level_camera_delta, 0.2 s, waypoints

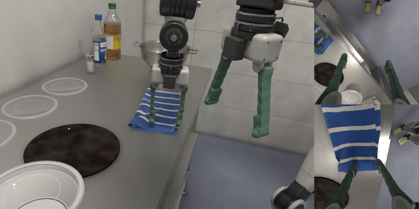R 52 388 689, 0 100 0, 100 0 -6, 63. L 167 238 459, 0 100 0, 47 0 -88, 124. Camera 421, 3 45 89, 100 -7 0

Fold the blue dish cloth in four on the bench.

R500450540500447500500 L501500500500500500500
